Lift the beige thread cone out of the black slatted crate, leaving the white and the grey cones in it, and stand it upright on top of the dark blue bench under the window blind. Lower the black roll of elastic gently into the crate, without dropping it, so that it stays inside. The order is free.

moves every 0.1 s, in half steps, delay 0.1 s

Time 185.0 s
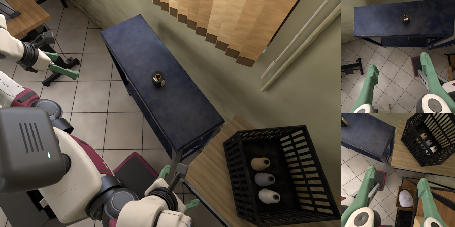C569 R504638249534590528566498425100e497613181 L402638349525590535575505434100e334611339

hold
R500506500e500506500 L500506500e500506500
R500520500e500520500 L500520500e500520500
R500534500e500534500 L500534500e500534500
R500542500e503542501 L500542500e501542502
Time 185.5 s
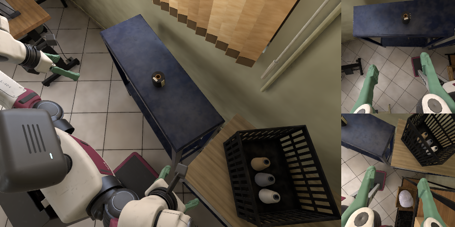C569 R504642249534590528566498425100e498617181 L402642349525590535575505434100e335616339

R500538500e497540499 L500538500e499540498
R500526500e494526499 L500526500e499526496
Re497510499 Le501510497
hold
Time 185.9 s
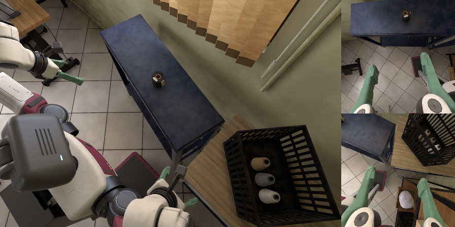C569 R504648249534590528566498425100e497623181 L403648349525590535575505434100e334622339

R500500500
hold
hold
L517510518504502495500
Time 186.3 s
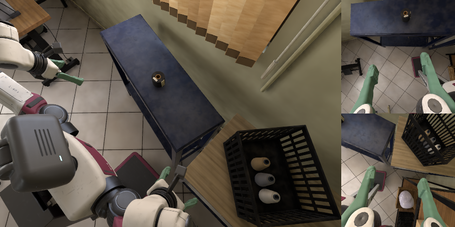C569 R504648249534590528566498425100e497623181 L403648349525590535575505434100e334622339

L532520537508506490500
L546530551513508487500
L554534560513508484500
L551530550512506485500
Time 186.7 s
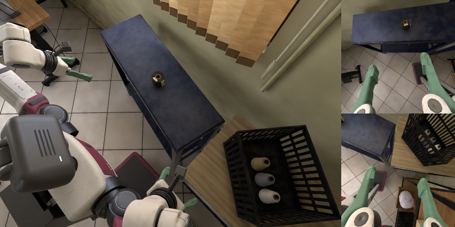C569 R504648249534590528566498425100e497623181 L412654359536584541572503431100e338629351

L543526539511506488500
L536522532511504491500e510524522
L537522530509504489500e533556553
L552532542513506487500
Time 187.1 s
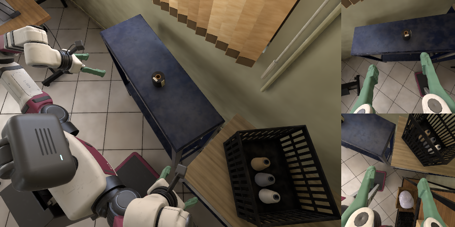C569 R504648249534590528566498425100e497623181 L420660367544578545570502428100e343638359

L569546557513508484500
L574558561510508486500
L571562556508506487500
L567564547507506488500
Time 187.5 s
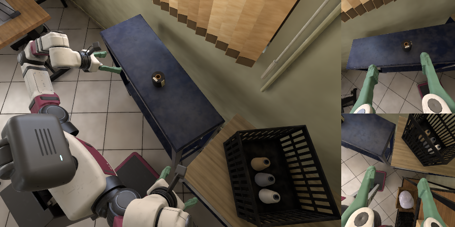C569 R504648250534590528566498425100e497623181 L436672380555569547565500424100e356660371

L565568540506506491500
L563572537506504494500
L565576536502502496500
L565578533501502497500
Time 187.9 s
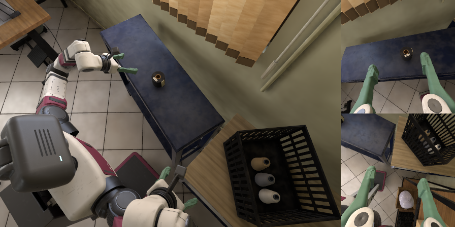C569 R504648249534590528566498425100e497623181 L450687388560565547562499422100e369685371

L566578530
L564576527
L563576523503500501500
L553572515
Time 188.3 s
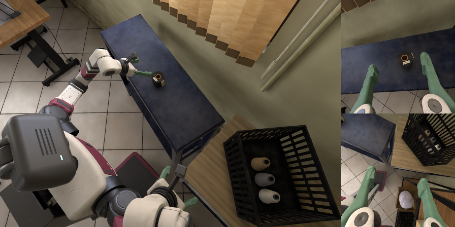C569 R504648249534590528566498425100e497623181 L465704395560565547562499421100e383703363

L540566509
L523558506
L509548503
L500528500
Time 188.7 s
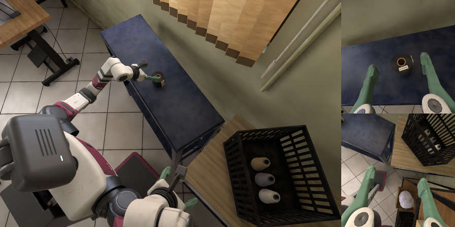C569 R504648249534590528566498425100e497623181 L472717396560565547562500421100e388712356

hold
hold
hold
L509516506
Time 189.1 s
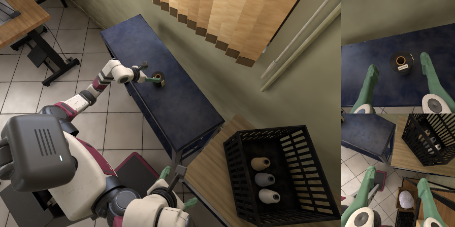C569 R504648249534590528566498425100e497623181 L471718396560564547562500421100e388713355

L518534512
L523544516
L524550518
L523550516
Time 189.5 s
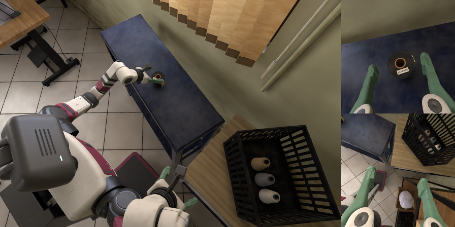C569 R504648249534590528566498425100e497623181 L476727399560565547562500421100e392715352

L519544514
L513538508
L508532504
L502526503
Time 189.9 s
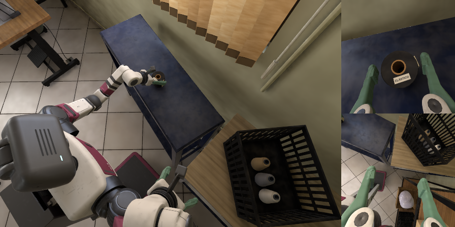C569 R504648249534590528566498425100e497623181 L479736402560565547562500421100e394717349

L501518502
L500510500
hold
hold
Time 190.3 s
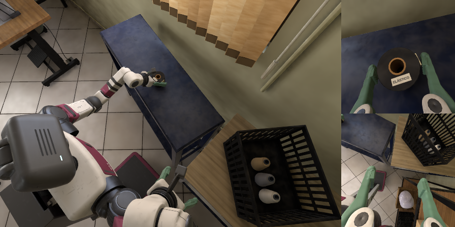C569 R504648249534590528566498425100e497623181 L479739402560564547562500421100e395718348

hold
L500500500500500500470
hold
hold
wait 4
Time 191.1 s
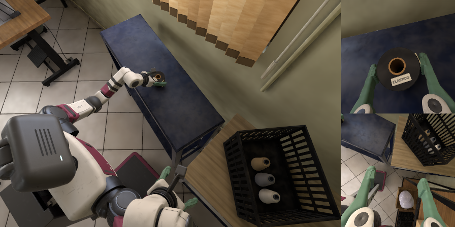C569 R504648249534590528566498425100e497623181 L479739402560564547562500421088e395718348

hold
hold
hold
L501490497
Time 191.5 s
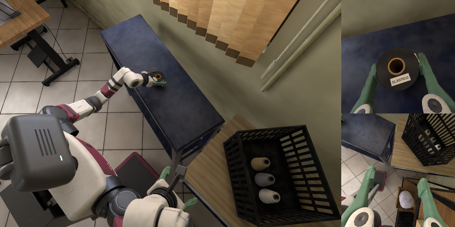C569 R504648249534590528566498425100e497623181 L479739402560564547562500421086e395718348

L502472496500502500500
L514458486500506500500
L530456466500510500500
L547466447500516500500
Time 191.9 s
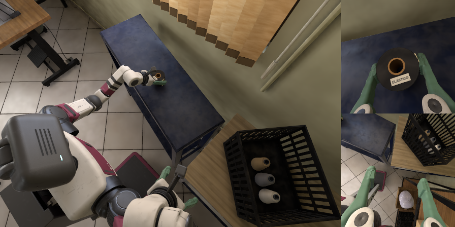C569 R504648250534590528566498425100e497623181 L482733399562564545559500420086e397716349

L561480433500522500500
L568492426500526500500
L569496423500526500500
L569498423500524500500
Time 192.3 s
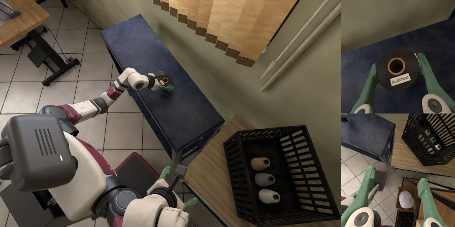C569 R504648249534590527566498425100e497623181 L495729385568564535545500411086e408718343

L568498421500524500500
L568498421499526498500
L566498422499526498500
L567498424500526500500
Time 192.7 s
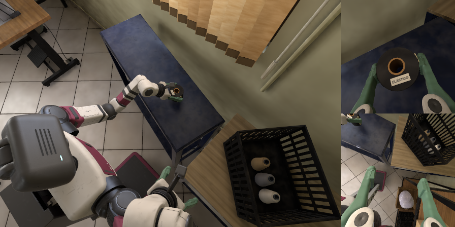C569 R504648249534590527566498425100e497623181 L511729367574564521528500404086e420717335

L567500424500526500500
L564500426499524498500
L559498430499522498500
L555500434500520500500
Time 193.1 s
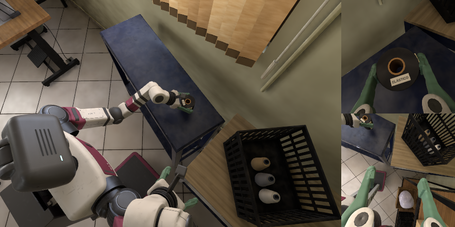C569 R504648249534590527566498425100e497623181 L526729351576564507509500400086e430712329

L549504443500518500500
L541512453499516498500
L530522463499512498500
L521528474500508500500
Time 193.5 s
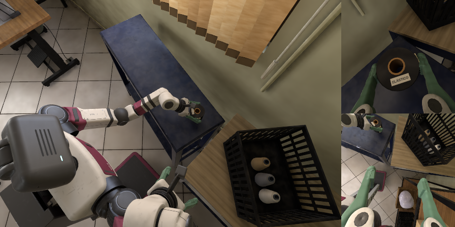C569 R504648249534590528566498425100e497623181 L536731338576564497496500400086e437707326

L511530488500504500500
L503528498
L498522501
L498514501500500500500
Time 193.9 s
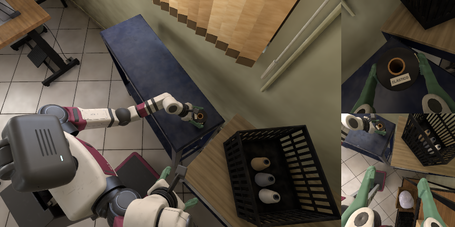C569 R504648249534590528566498425100e497623181 L539738336576564494493500400086e438706326

hold
L498500501
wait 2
L498500501500500500514
hold
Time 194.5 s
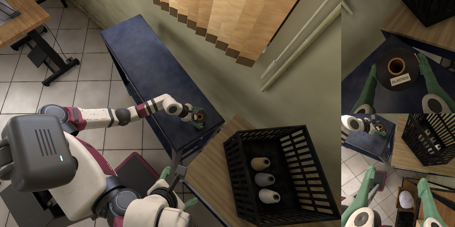C569 R504648249534590528566498425100e497623181 L539739336576564494493500400086e437706326

hold
L500500500
hold
hold
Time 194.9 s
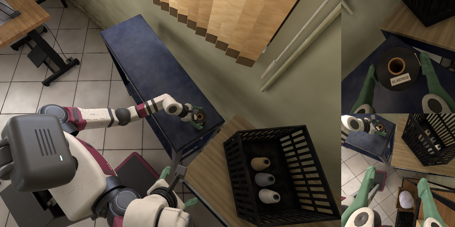C569 R504648249534590528566498425100e497623181 L538739336576564494493500400100e437706326

L496488501
L487468502
L477448501
L469430504
